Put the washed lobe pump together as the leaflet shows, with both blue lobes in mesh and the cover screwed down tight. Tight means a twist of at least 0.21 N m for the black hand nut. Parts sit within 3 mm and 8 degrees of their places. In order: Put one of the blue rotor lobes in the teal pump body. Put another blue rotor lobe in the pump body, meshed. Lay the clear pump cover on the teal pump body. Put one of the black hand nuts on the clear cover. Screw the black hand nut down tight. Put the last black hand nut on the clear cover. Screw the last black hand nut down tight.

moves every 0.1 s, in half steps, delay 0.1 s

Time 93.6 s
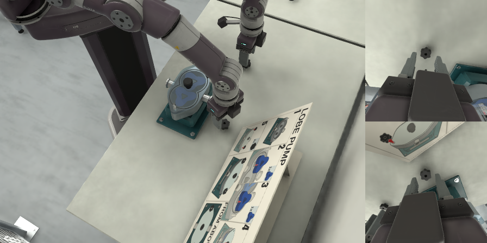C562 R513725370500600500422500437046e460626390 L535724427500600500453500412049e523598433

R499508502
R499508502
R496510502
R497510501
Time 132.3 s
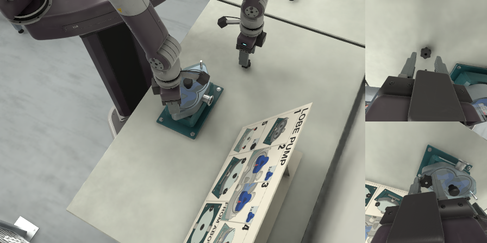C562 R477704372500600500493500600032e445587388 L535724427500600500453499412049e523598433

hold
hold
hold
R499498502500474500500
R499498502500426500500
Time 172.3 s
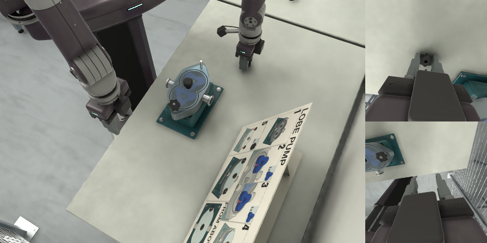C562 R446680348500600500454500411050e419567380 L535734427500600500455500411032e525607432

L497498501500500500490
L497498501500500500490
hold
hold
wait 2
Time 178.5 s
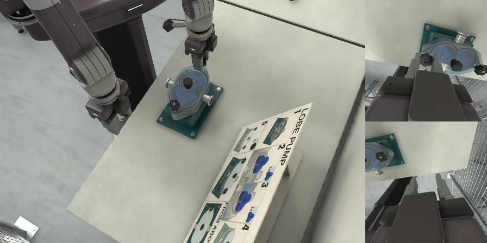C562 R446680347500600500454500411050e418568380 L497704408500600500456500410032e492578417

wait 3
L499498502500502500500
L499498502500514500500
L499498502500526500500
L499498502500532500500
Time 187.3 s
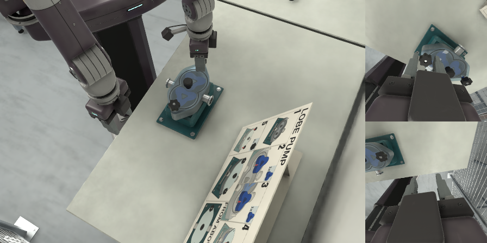C562 R446680347500600500454500411050e418568380 L497704408500600499490500401040e493577416

L499498502500500500495
L499498502
L499498502500500500495
hold
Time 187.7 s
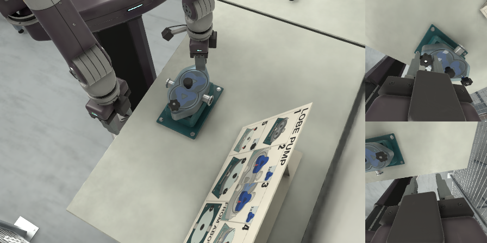C562 R446680347500600500454500411050e418568380 L497704408500600500490500401032e493578416

hold
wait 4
L499498502500508500500
L499498502500534500500
L499498502500562500500
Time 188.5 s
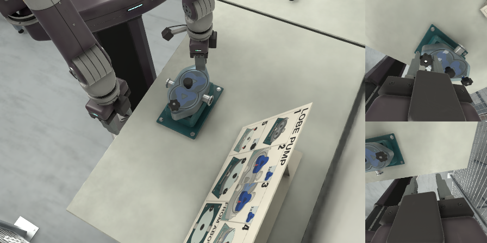C562 R446680347500600500454500411050e418568380 L497704408500600500488500401032e493578416

L499498502500574500500
L499498502500574500500
L499498502500574500500
L499498502500568500500
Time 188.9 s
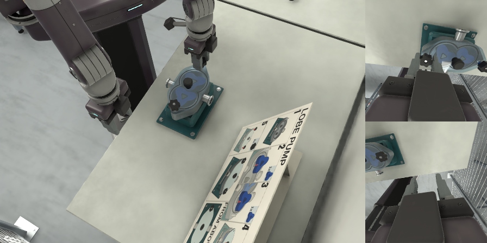C562 R446680347500600500454500411050e418568380 L497704408500600500443500418032e493578416

L499498502500542500500
hold
hold
L499498502500500500518
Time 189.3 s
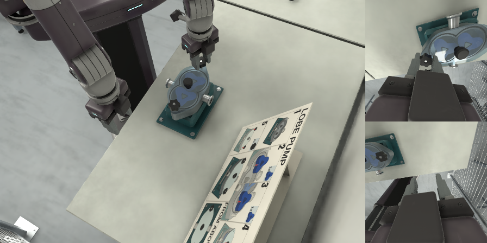C562 R446680347500600500454500411050e418568380 L497704408500600500419500441032e493578416

hold
hold
hold
hold
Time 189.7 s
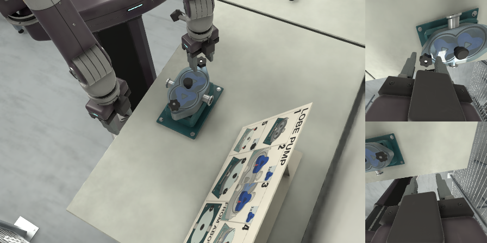C562 R446680347500600500454500411050e418568380 L497704408500600500419500441050e493578416

L499500502500490500500
L499500502500450500500
L497498501500410500500
L496498502500390500500
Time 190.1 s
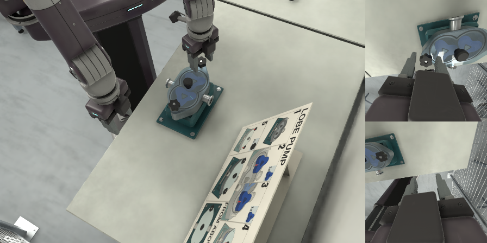C562 R446680347500600500454500411050e418568380 L497704408500600500429500430050e493578416

L498498503500398500500
L499498502500438500500
hold
L499498502498498499500
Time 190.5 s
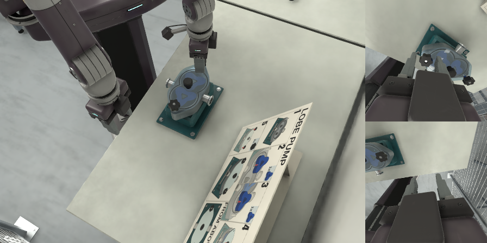C562 R446680347500600500454500411050e418568380 L497704408500600500488500401050e493578416

hold
hold
L497500501500502500495
hold
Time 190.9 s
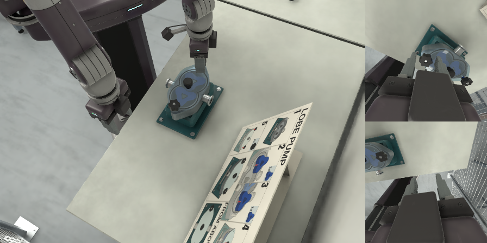C562 R446680347500600500454500411050e418568380 L497704408500600499489499401050e493578416

L499498502500500500495
L499498502
L498498503500500500495
hold
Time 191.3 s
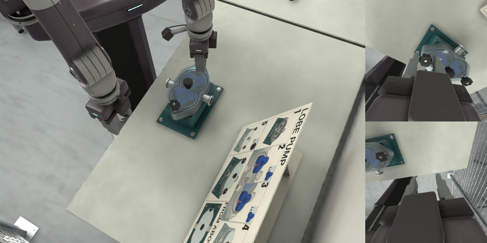C562 R446680347500600500454500411050e418568380 L497704408500600499489500401039e493578416

L499498502500500500495
hold
hold
hold
L499500502500500500495
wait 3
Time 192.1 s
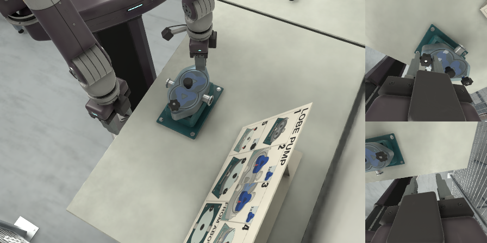C562 R446680347500600500454500411050e418568380 L497704408500600500489500401032e493578416

L499500502500508500500
L499498502500534500500
L499498502500560500500
L499498502500572500500
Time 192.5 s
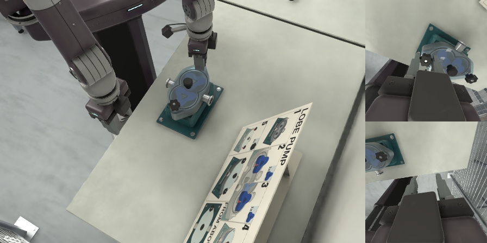C562 R446680347500600500454500411050e418568380 L497704408500600500479500402032e493578416

L499498502500576500500
L499498502500576500500
L499498502500568500500
L499498502500542500500
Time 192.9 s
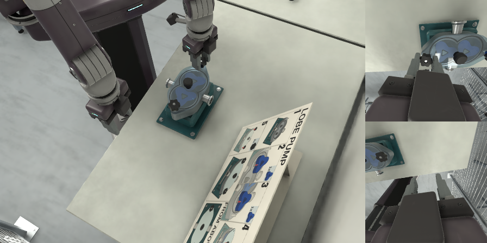C562 R446680347500600500454500411050e418568380 L497704408500600499427500432032e493578416

hold
hold
L499498502500500500517
hold
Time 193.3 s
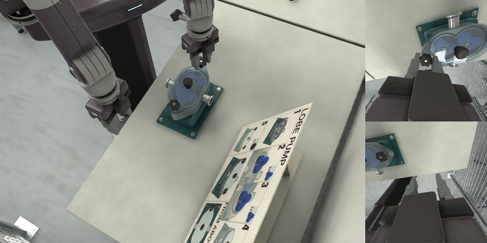C562 R446680347500600500454500411050e418568380 L497704408500600500419500441032e493578416

hold
hold
hold
L499500502500490500500
L497500501500456500500
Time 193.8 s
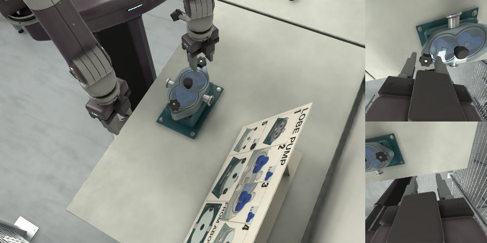C562 R446680347500600500454500411050e418568380 L497704408500600500419500441049e493577416

L497498501500420500500
L499498502500412500500
L499498502500446500500
L498500503500482500500
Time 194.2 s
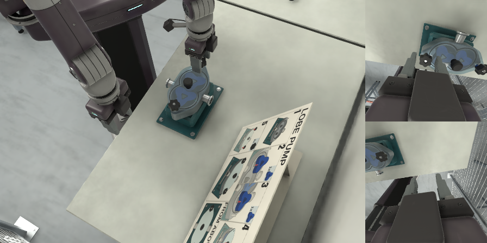C562 R446680347500600500454500411050e418568380 L497704408500600500459500409049e494577414

hold
hold
L499498502
hold
hold
L499498502500500500495
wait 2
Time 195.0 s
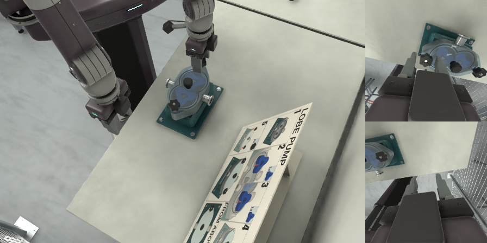C562 R446680347500600500454500411050e418568380 L497704408500600500461500408049e494577414

hold
hold
L497498501498500499495
hold
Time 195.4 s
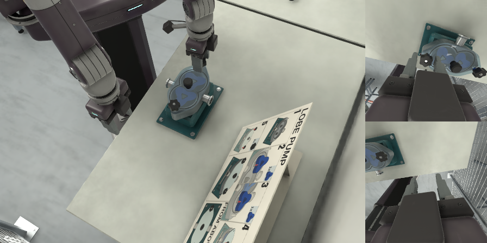C562 R446680347500600500454500411050e418568380 L497704408500600500461500408039e494577414

L499498502500500500495
hold
L499500502500500500495
hold
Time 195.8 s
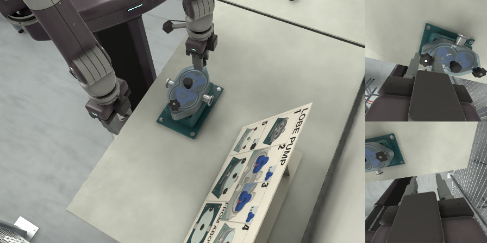C562 R446680347500600500454500411050e418568380 L497704408500600500461500408033e494577414

hold
hold
L499498502500500500495
hold
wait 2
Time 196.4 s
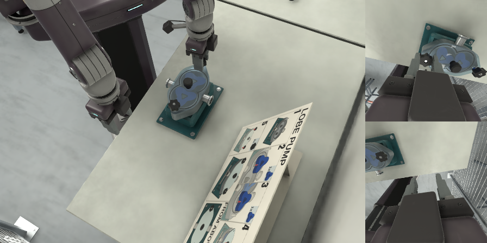C562 R446680347500600500454500411050e418568380 L497704408500600500461500408032e494577414

L499498502500506500500
L499498502500528500500
L499498502500552500500
L499498502500566500500
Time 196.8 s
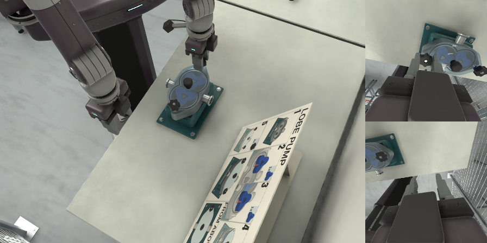C562 R446680347500600500454500411050e418568380 L497704408500600500454500411032e494577414

L499498502500566500500
L499498502500548500500
L499498502500522500500
L499498502500506500500
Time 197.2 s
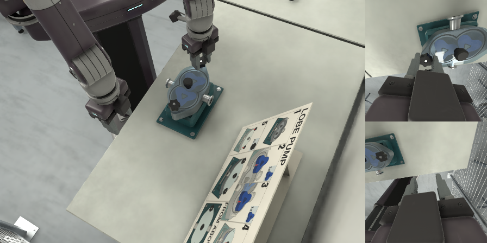C562 R446680347500600500454500411050e418568380 L497704408500600500421500439032e493578416

hold
L499498502500500500517
hold
hold
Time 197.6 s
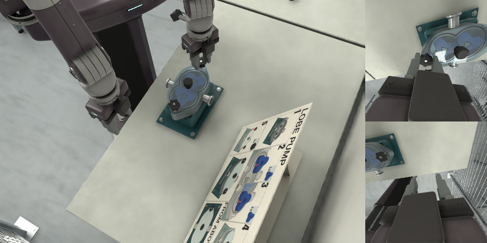C562 R446680347500600500454500411050e418568380 L497704408500600500419500441034e493578416

hold
hold
L498500503500490500500
L496500502500450500500
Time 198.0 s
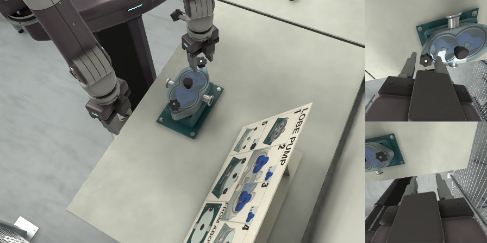C562 R446680347500600500454500411050e418568380 L497704408500600500420500441049e493577416

L497498501500410500500
L500498500500390500500
L499498502500396500500
L499498502498438499500
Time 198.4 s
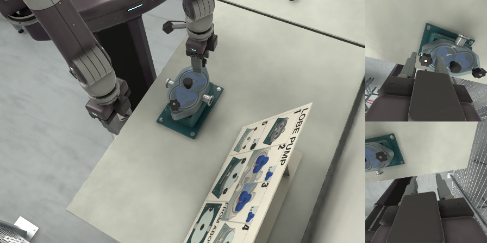C562 R446680347500600500454500411050e418568380 L497704408500600500471500404049e493577415

hold
hold
hold
hold
L499500502500500500495
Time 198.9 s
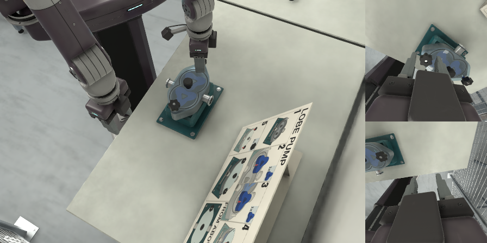C562 R446680347500600500454500411050e418568380 L497704408500600500489500401049e493577416

hold
L499498502500500500495
hold
L499498502500500500495
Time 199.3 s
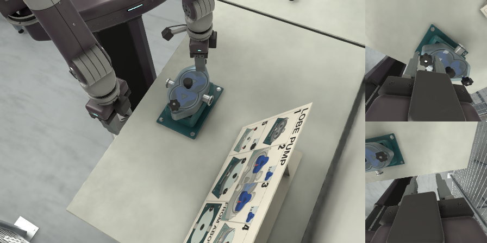C562 R446680347500600500454500411050e418568380 L497704408500600500489500401039e493578416

hold
L497498501500500500495
hold
L497498501500500500495
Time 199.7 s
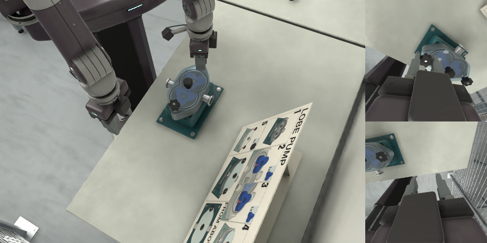C562 R446680347500600500454500411050e418568380 L497704408500600500489500401032e493578416

hold
hold
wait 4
L499498502500508500500
L499498502500534500500
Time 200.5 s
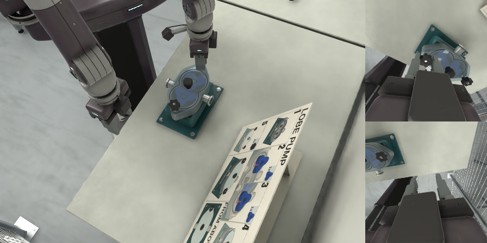C562 R446680347500600500454500411050e418568380 L497704408500600500489500401032e493577416

L497498501500560500500
L497498501500572500500
L499498502500576500500
L499498502500576500500
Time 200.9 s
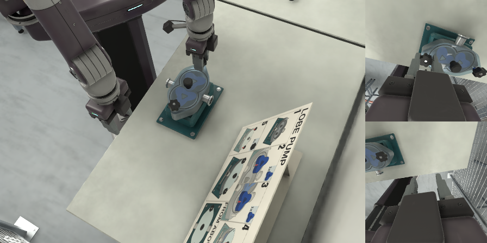C562 R446680347500600500454500411050e418568380 L497704408500600500454500411032e493578416

L499498502500568500500
L499498502500540500500
L499498502500514500500
hold
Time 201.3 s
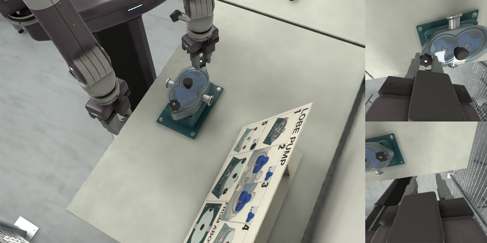C562 R446680347500600500454500411050e418568380 L497704408500600500420500441032e493578416

hold
L499498502500500500518
hold
hold
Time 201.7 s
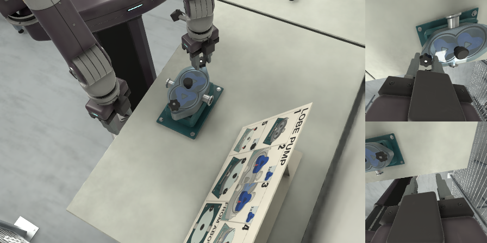C562 R446680347500600500454500411050e418568380 L497704408500600500419500441048e493578415

hold
hold
L497500501500490500500
L496500502500450500500
L498498503500410500500
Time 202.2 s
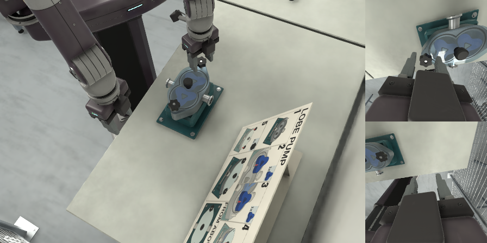C562 R446680347500600500454500411050e418568380 L497704408500600500421500439050e493578415

L499498502500390500500
L499498502500398500500
L499498502498438499500
L499498502
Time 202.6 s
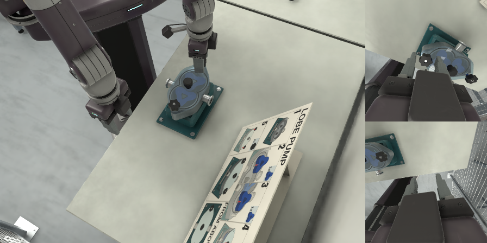C562 R446680347500600500454500411050e418568380 L497704408500600500485500401050e493577415

L499498502499498502500
hold
hold
hold
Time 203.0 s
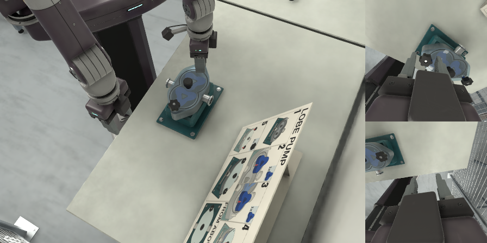C562 R446680347500600500454500411050e418568380 L497704408500600500488500401050e492578417

L497500501500500500495
hold
L499498502
L499498502498500499495
hold
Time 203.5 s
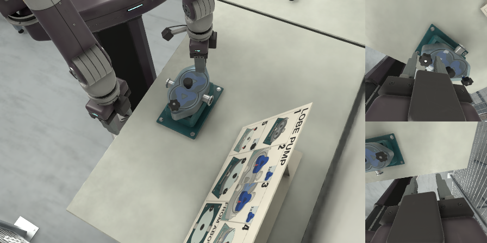C562 R446680347500600500454500411050e418568380 L497704408500600500489500401045e492578417

L499498502500500500495
hold
L499498502500500500495
hold
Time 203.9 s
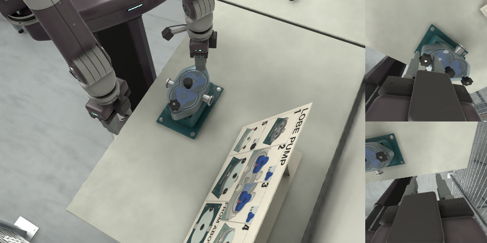C562 R446680347500600500454500411050e418568380 L497704408500600500489500401035e492578417

L497498501500500500495
hold
hold
hold
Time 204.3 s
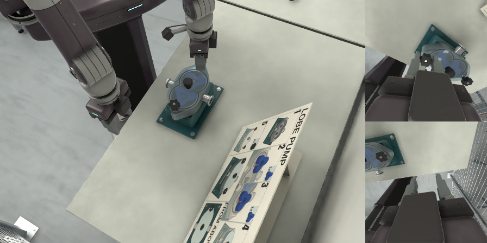C562 R446680347500600500454500411050e418568380 L497704408500600500489500401032e492578417

L499498502
hold
hold
hold
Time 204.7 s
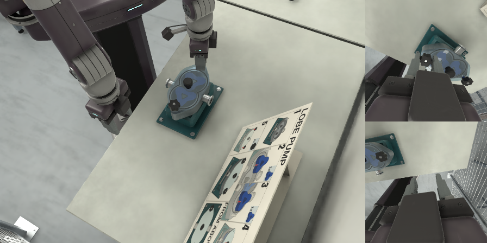C562 R446680347500600500454500411050e418568380 L497704408500600500489500401032e492578417

L499498502500508500500
L499498502500534500500
L499498502500560500500
L499498502500574500500
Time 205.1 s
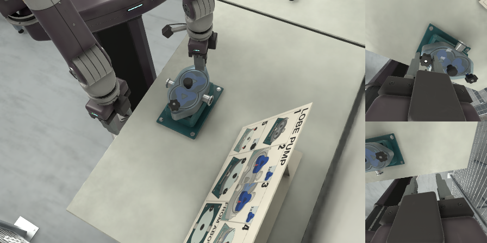C562 R446680347500600500454500411050e418568380 L497704408500600500473500404032e492578417

L499498502500576500500
L499498502500574500500
L499498502500568500500
L499498502500540500500
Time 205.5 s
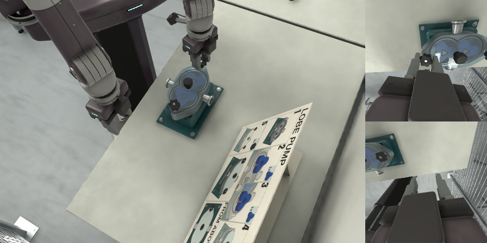C562 R446680347500600500454500411050e418568380 L497704408500600500427500432032e493578416

L499498502500514500500
hold
hold
L499498502500500500517
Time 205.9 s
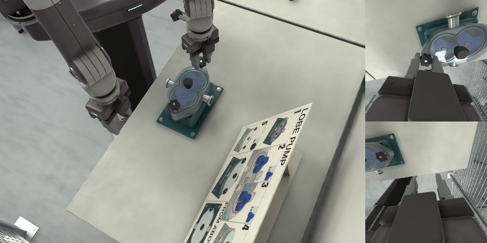C562 R446680347500600500454500411050e418568380 L497704408500600500419500441032e493578416

hold
hold
hold
hold
L499500502500488500500
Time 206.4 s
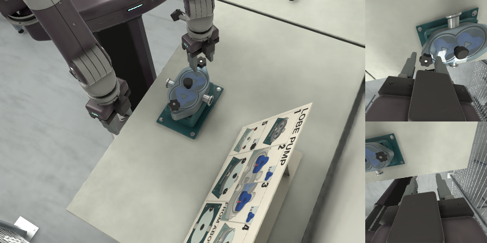C562 R446680347500600500454500411050e418568380 L497704408500600500419500442049e493577416

L496500502500446500500
L496498502500416500500
L499498502500436500500
hold
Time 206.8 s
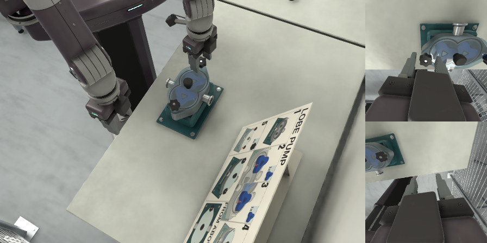C562 R446680347500600500454500411050e418568380 L497704408500600500436500423049e493577415

hold
hold
hold
L497498501500500500495
hold
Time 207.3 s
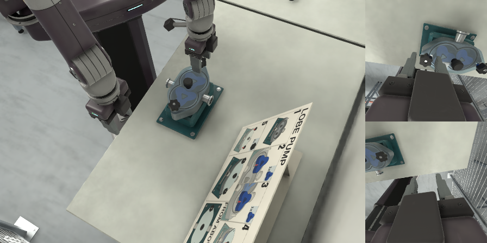C562 R446680347500600500454500411050e418568380 L497704408500600500452500412049e494577414

L499498502500500500495
hold
L498500503498500499495
hold
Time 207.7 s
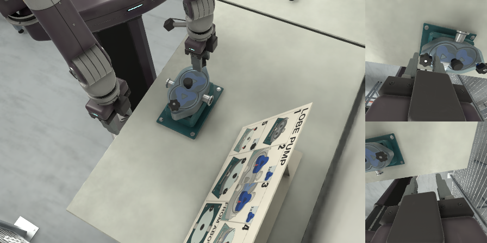C562 R446680347500600500454500411050e418568380 L497704408500600500452500412039e494577414

L499498502500500500495
hold
hold
hold
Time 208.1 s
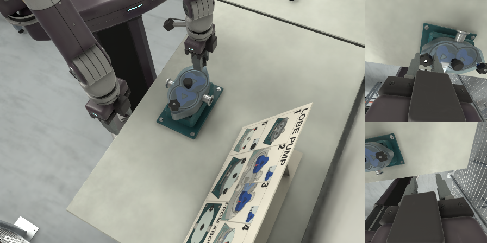C562 R446680347500600500454500411050e418568380 L497704408500600500452500412033e494578414

L499498502500500500495
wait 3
L499498502500508500500
L499498502500536500500
L499498502500564500500
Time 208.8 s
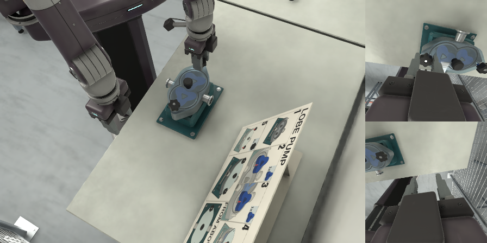C562 R446680347500600500454500411050e418568380 L497704408500600500450499413032e494578414

L499498502500570500500
L499498502500544500500
L499498502500516500500
hold
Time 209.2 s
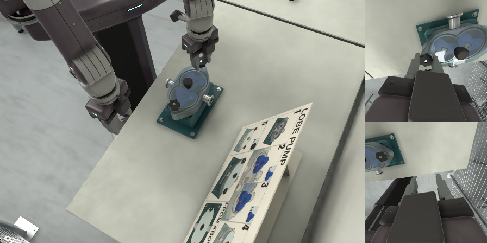C562 R446680347500600500454500411050e418568380 L497704408500600500420499440032e494578415

hold
L499498502500500500517
hold
hold
